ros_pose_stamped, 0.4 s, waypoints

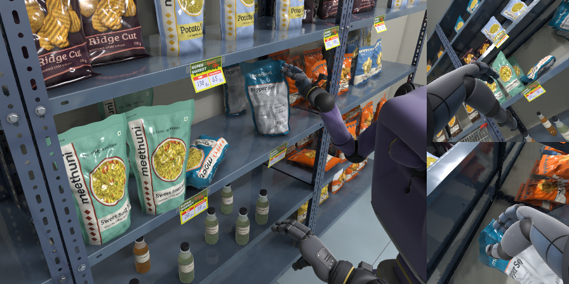R 462 -478 1189, 89 -26 37, -27 -96 0, 36, tips 17 14 105, 26 66 107, 7 66 107. L 565 218 974, 63 -57 -53, -41 34 -85, 83, tips 17 11 104, 26 -92 107, 7 -92 107. Camera 732 795 1547, 0 -89 -46, -100 0 -1
right_pose: {position: {x: 0.4623, y: -0.4780, z: 1.1893}, orientation: {x: 0.555, y: -0.079, z: 0.820, w: 0.114}}
right_gripper: {position: 0.0361}
right_thumb: {thumb_x: 0.0167, thumb_y: 0.0142, thumb_z: 0.1054}
right_index: {index_x: 0.0263, index_y: 0.0659, index_z: 0.1067}
right_middle: {middle_x: 0.0072, middle_y: 0.0659, middle_z: 0.1067}
left_pose: {position: {x: 0.5651, y: 0.2177, z: 0.9740}, orientation: {x: -0.367, y: 0.794, z: -0.445, w: 0.191}}
left_gripper: {position: 0.0826}
left_thumb: {thumb_x: 0.0168, thumb_y: 0.0108, thumb_z: 0.1042}
left_index: {index_x: 0.0263, index_y: -0.0918, index_z: 0.1066}
left_middle: {middle_x: 0.0072, middle_y: -0.0918, middle_z: 0.1066}

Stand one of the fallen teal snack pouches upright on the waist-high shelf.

right_pose: {position: {x: 0.4646, y: -0.4865, z: 1.1887}, orientation: {x: 0.556, y: -0.079, z: 0.820, w: 0.114}}
right_gripper: {position: 0.0362}
right_thumb: {thumb_x: 0.0168, thumb_y: 0.0142, thumb_z: 0.1054}
right_index: {index_x: 0.0263, index_y: 0.0659, index_z: 0.1071}
right_middle: {middle_x: 0.0072, middle_y: 0.0658, middle_z: 0.1064}
left_pose: {position: {x: 0.5652, y: 0.2177, z: 0.9739}, orientation: {x: -0.367, y: 0.794, z: -0.445, w: 0.191}}
